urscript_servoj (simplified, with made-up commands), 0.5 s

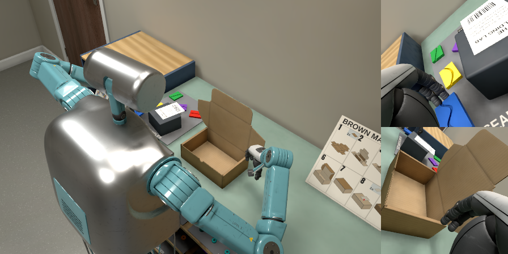R joints 30 46 -18 116 75 -75 -23, 446 -202 143, 7 12 -99, 50 86 14, 70, tips 15 5 124, 21 89 126, 4 89 125. L joints 19 92 -46 119 35 -38 67, 402 436 55, 1 0 -100, -99 -14 -1, 55, tips 15 -13 125, 21 -83 126, 4 -84 125. Torso joints 347. Base. Camera -326 -693 1146, 51 54 -67, 73 -69 0
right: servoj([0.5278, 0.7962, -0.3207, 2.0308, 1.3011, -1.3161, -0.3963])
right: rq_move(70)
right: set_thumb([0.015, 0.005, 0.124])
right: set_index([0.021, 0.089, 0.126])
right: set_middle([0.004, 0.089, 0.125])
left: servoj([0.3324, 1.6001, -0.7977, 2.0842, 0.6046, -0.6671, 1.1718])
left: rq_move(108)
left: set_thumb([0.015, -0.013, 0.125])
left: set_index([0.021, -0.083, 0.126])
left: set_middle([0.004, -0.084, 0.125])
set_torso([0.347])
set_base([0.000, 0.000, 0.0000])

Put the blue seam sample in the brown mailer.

right: set_thumb([0.015, 0.004, 0.124])
right: set_index([0.022, 0.090, 0.126])
left: servoj([0.3823, 1.7384, -0.7233, 2.1699, 0.8187, -0.6923, 1.0885])
left: rq_move(148)
left: set_thumb([0.016, -0.027, 0.123])
left: set_index([0.021, -0.075, 0.125])
left: set_middle([0.004, -0.078, 0.125])
